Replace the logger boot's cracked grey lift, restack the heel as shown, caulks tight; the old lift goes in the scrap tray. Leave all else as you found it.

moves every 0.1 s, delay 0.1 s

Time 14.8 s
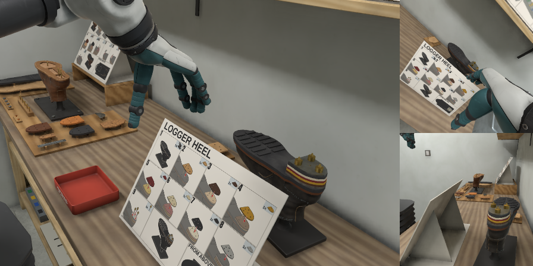C526 R490560384500600500572500570096t515488623i521606624m504606625r487607622l472604602e417533313

hold
hold
B502507509
B504520525
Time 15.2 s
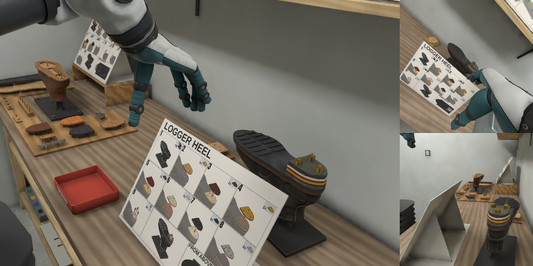C526 R490559384500600500571500570096t515488623i521606624m504606625r487607622l472604602e417533313

B507535543
R495497509 B509546557
B510551564
B509550562
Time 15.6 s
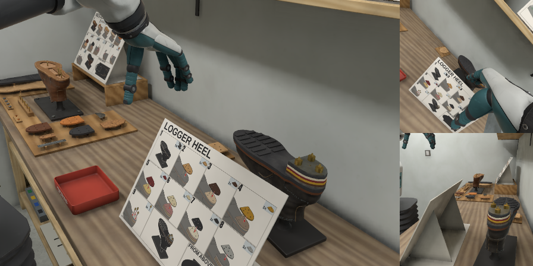C526 R480559414500600500562500579096t515488623i521606624m504606625r487607622l472604602e416531331

B508543553
B506530538
B503515520
B503509513
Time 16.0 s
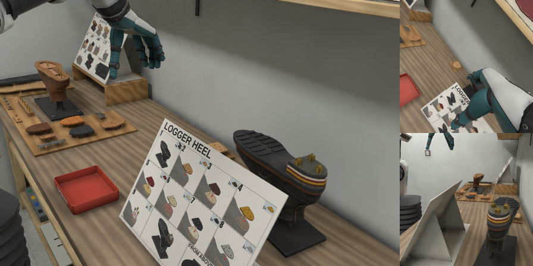C526 R466559444500600500550500587096t515488623i521606624m504606625r487607622l472604602e417533354

B508515522
B515528540
B520539555
B523544562
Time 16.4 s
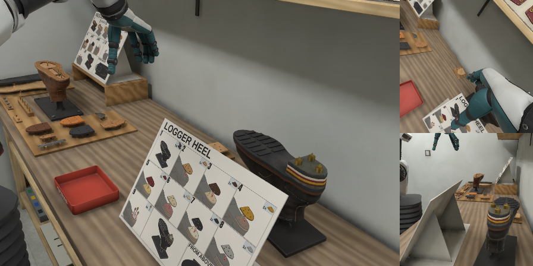C526 R460560459499600501542499591096t515488623i521606624m504606625r487607622l472604602e415533366

B523544562
B520539556
B515529543
B509517525
